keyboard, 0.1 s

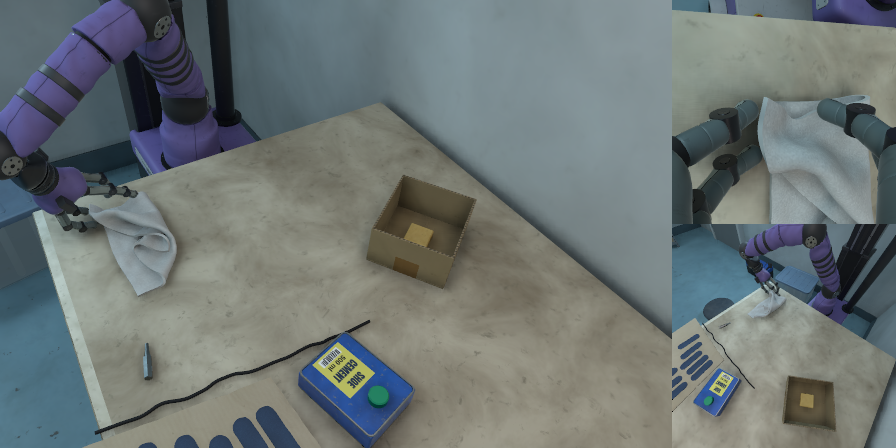R -414 770 771, 26 86 44, 76 -47 46, 40, tips 19 -25 147, 18 31 147, -18 75 147, -18 -25 147. Camera 801, 6 71 70, 100 -8 0

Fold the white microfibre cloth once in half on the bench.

> a4 s1
